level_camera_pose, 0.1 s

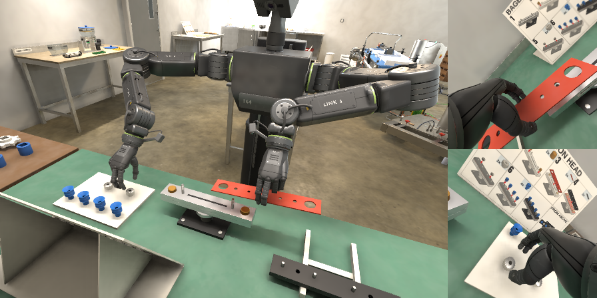R -275 475 599, 0 100 0, -44 0 -90, 41, tips 12 12 104, 20 66 105, 6 66 105, -9 34 55, -18 33 50. L 120 395 468, 4 100 -1, 36 -1 93, 46, tips 13 -11 105, 20 -69 106, 5 -69 105, -8 -35 48, -18 -35 44. Base. Camera 537, 2 50 87, 100 -5 0
R431619400500600500456500410041t500500500i500500500m500500500r500500500l500500500 L530599367504600499536499593046t500500500i500500500m500500500r500500500l500500500 B500500500

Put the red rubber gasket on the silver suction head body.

Rr500500499 L515598372505600499536499593031t500493499i500503500m500504499
